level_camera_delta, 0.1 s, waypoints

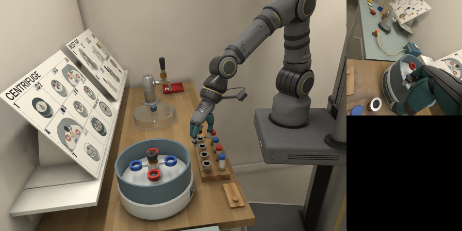R 50 413 611, 0 100 0, -77 0 -64, 27, tips 13 12 104, 13 67 106, 6 36 62. Base. Camera 563, -4 47 88, 100 9 0

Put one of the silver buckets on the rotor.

R511519503500483500501t500500500i500501500m500500500 B500500500
